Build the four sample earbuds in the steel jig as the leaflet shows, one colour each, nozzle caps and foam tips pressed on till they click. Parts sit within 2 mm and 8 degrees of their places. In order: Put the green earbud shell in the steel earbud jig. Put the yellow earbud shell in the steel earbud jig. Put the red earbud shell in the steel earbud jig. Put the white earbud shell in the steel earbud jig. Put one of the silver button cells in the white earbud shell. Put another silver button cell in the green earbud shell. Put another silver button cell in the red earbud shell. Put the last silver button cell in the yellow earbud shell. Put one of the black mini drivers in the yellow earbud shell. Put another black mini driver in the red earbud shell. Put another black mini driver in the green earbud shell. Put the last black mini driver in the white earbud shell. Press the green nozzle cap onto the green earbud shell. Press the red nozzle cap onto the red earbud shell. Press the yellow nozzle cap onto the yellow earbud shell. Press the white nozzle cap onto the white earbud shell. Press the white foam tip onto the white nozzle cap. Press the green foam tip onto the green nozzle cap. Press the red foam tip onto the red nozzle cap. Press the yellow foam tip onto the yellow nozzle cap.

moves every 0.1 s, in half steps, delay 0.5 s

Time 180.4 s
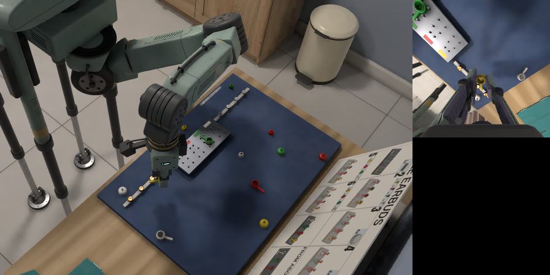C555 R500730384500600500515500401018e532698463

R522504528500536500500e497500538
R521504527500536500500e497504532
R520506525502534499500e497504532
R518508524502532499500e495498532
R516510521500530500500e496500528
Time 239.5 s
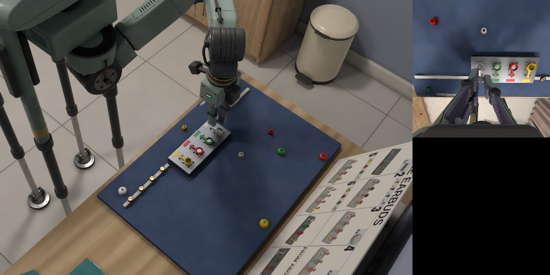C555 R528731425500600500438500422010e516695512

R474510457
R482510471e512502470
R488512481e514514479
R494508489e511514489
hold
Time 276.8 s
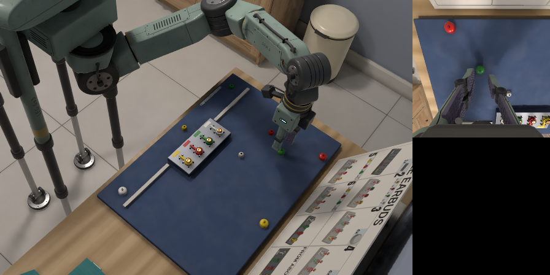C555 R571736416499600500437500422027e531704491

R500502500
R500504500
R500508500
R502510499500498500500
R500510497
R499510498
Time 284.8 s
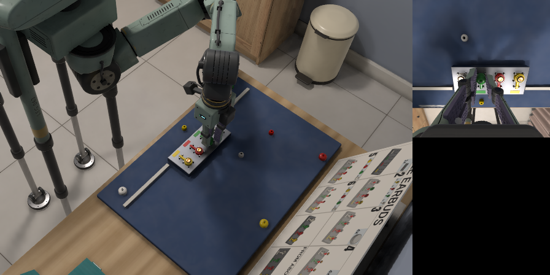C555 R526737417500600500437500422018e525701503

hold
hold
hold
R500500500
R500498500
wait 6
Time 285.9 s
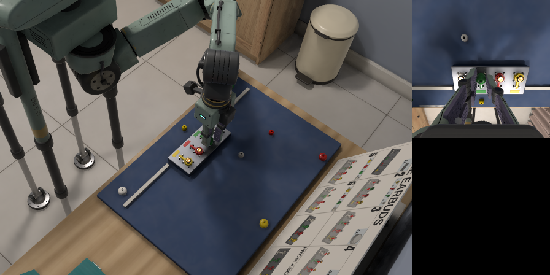C555 R526737417500600500437500422018e525701503

R500502500
hold
R500504500
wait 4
R500504500500500500515
R500504500500500500508
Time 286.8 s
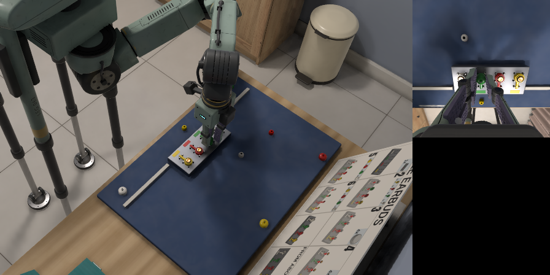C555 R526737417500600500437500422018e525701503

hold
hold
R500500500
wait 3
R500490500
R500480500
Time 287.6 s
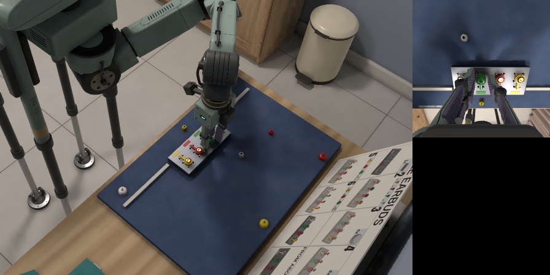C555 R526738417500600500437500422026e525702503

R503474500
R507474499
R516474498
R523474497
R536478497
R548482496500500500504
R559488497e505496486
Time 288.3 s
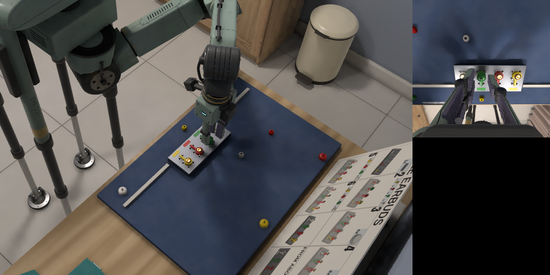C555 R527734417500600500437500422026e525700503

R566492497e505496486
R576492497500500497497
R582494495
R588498495
R589502494
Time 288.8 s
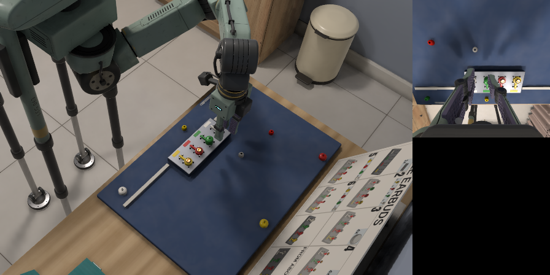C555 R535728416499600500437499422028e525699500

R591504493e513504465
R591506493e512502460
R589508491e514502459
R586510494e514504456
R582514495e512506457
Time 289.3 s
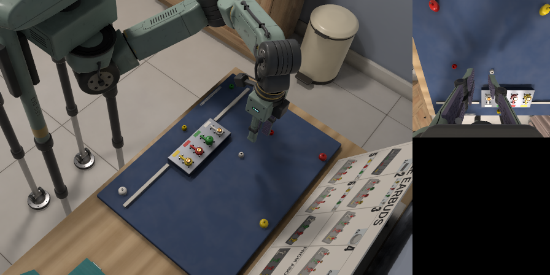C555 R556726415499600500437500422027e528699494

R579518494e512510453
R572520495e511510456
R564522498e509510460
R554522498
R542524498
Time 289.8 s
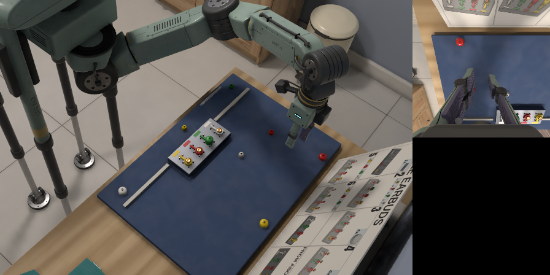C555 R579728414499600500437500422027e532701484

R529526498
R519526498
R507516499
hold
hold
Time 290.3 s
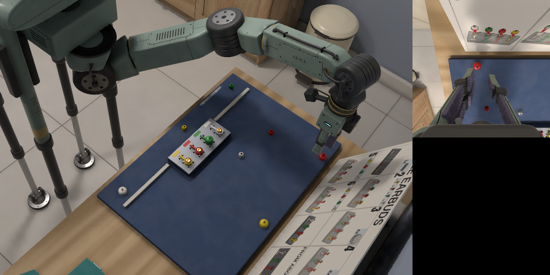C555 R595733413499600500437500422027e534703472

hold
hold
R502502499
R502506499
R500508500
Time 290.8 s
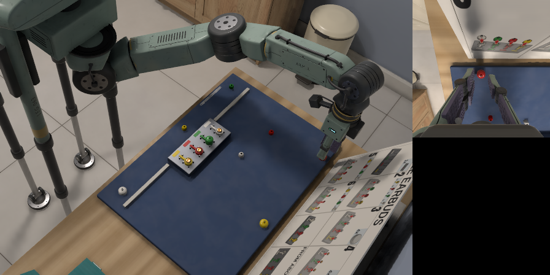C555 R598737413500600500437500422027e535706471

R500510500
R500510500
R500510500
R500512500
R500512500
R500512500
R500510500
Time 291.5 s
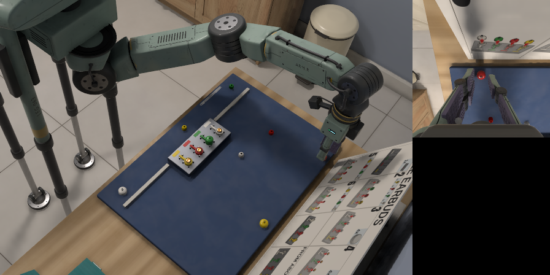C555 R598739413500600500437500422027e536707471

R500508500
R500506500
hold
hold
hold
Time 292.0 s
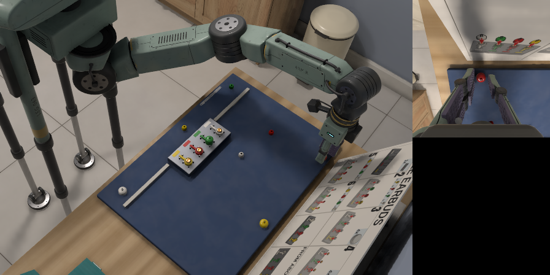C555 R598742413500600500437500422027e536708472

R500500500500500500484
hold
hold
hold
hold
hold
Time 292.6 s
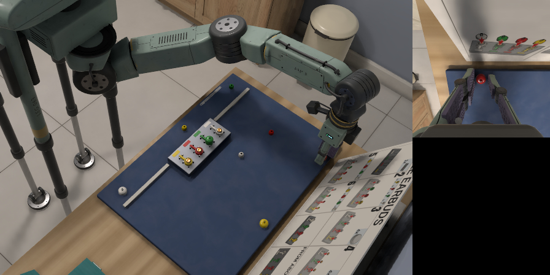C555 R598743413500600500437500422027e536709472

R500500500500500500492
hold
hold
hold
hold
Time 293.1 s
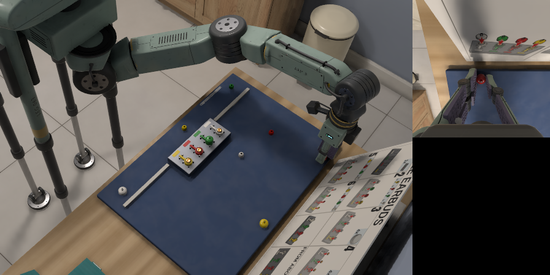C555 R598743413500600500437500422018e536709472

R500488500
R500474500
R497466500
R494464499e494476492
R489466499e492476496
R484464499e492478499
R473466498e493482508
R463466498
R448472498
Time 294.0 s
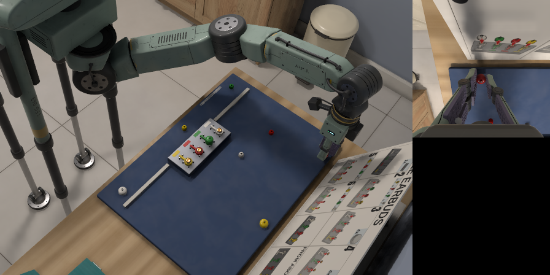C555 R598739413500600500437500422018e536707471

R442478500
R432484497500500503500
R425486498
R419492497e489492539
R414494496e487490538
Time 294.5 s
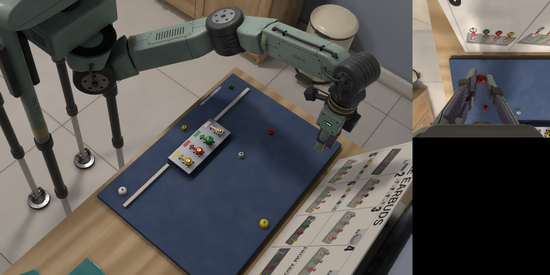C555 R593730412501600500437501422018e534702473

R408496496e488492537
R408500496e491496530
R408504496e491496527
R408506496
R409504494
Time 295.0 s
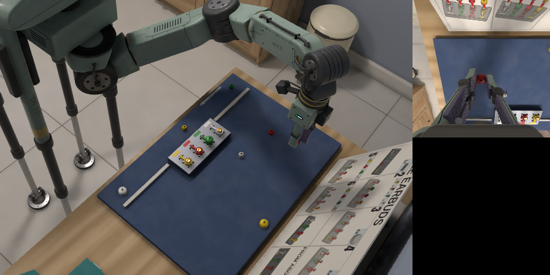C555 R575726412501600500437501422018e532700483

R412508495
R418510495
R422512495e493492511
R428516495
R436518496
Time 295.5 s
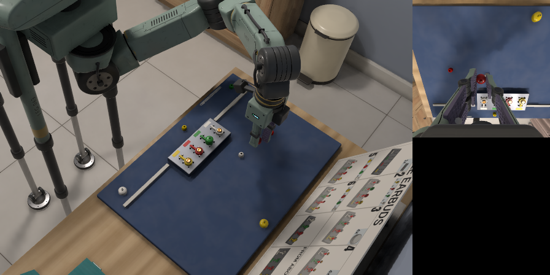C555 R551726410501600500437501422018e529698491

R448520498
R459522499500498503500
R472524499
R482522499
R492514499
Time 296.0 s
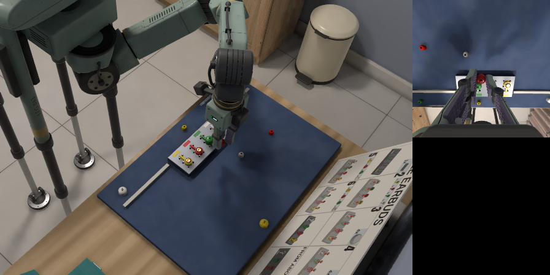C555 R530729409501600500437501422018e527697494

hold
R500500500
hold
hold
hold
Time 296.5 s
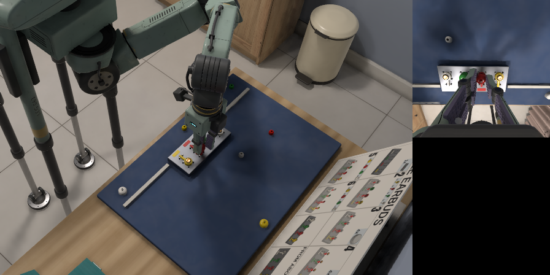C555 R521734409500600500438500422018e527698495

R500502503
R500504503
R500504503
R500504500
R500504500
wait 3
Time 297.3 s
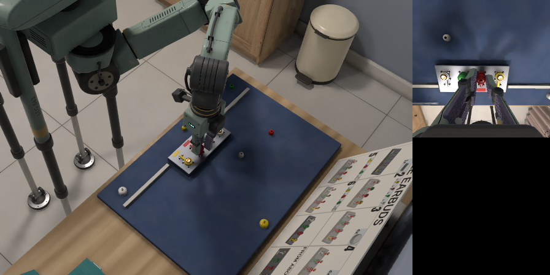C555 R520735409500600500438500422018e527699496

hold
R500500500497500500500
R500500500496500501500
R500500500495500504500
R500502500495500504500
R500502500497500502500
R498500501498500501500
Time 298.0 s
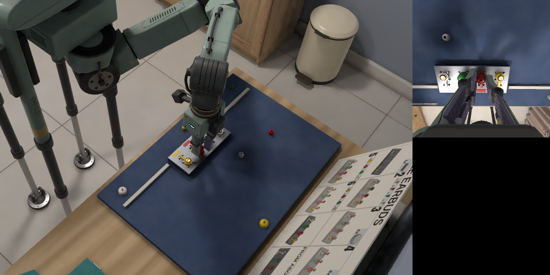C555 R520736409499600500438500422018e527699496

hold
R500500500
hold
hold
hold
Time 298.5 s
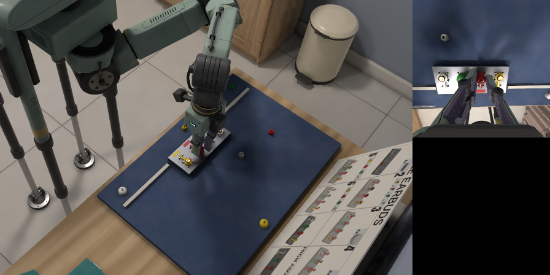C555 R520736409498600496438496422018e528701498

hold
R500502500
hold
R500502500
R500502500
hold
R500502500
R500504500
Re496498505
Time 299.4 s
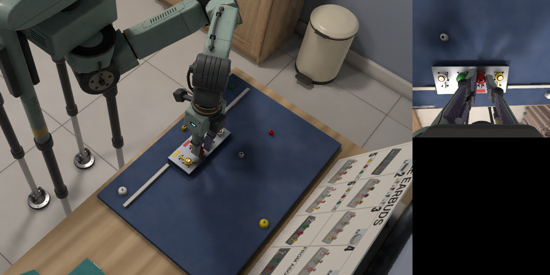C555 R520736409497600496438495422018e528702498

R501504502
hold
R500504500
hold
R500506500
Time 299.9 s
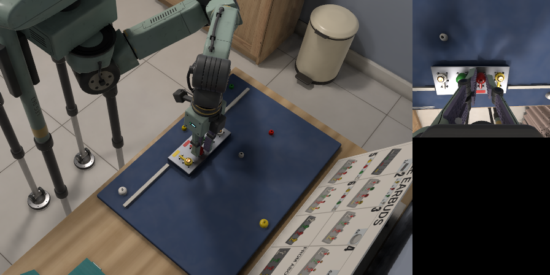C555 R520737409497600496438495422018e528702498

hold
hold
R500508500
hold
R500500500
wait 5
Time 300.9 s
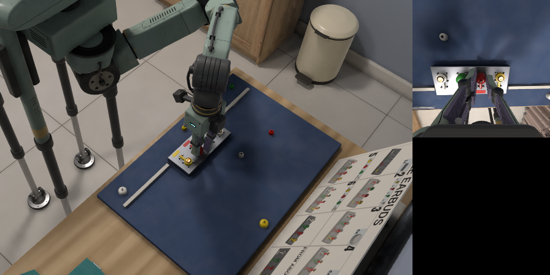C555 R520737409497600496438495422018e527702498

hold
R500498500
hold
R500498500
hold
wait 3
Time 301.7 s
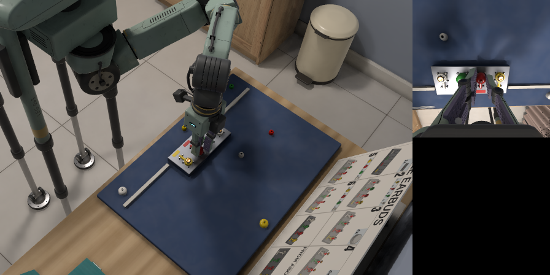C555 R520737409497600496438495422018e527702498

hold
hold
R502502499
hold
R500502500
R500502500
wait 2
R500502500500500500515
R500502500500500500507
hold
R500500500
hold
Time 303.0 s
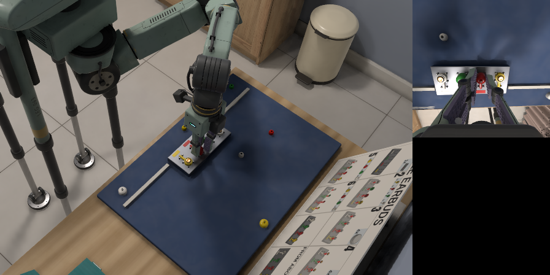C555 R520737409497600496438495422018e527702498

hold
R500490500
R502478499
R506472495
R511472489
R518474478502502499500
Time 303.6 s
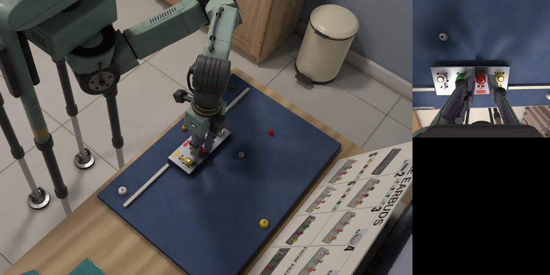C555 R520737409497600496438495422025e527702498

R528478468
R537482456502500499500
R545488447e509484447
R552494439e509486440
R558498432500500497500
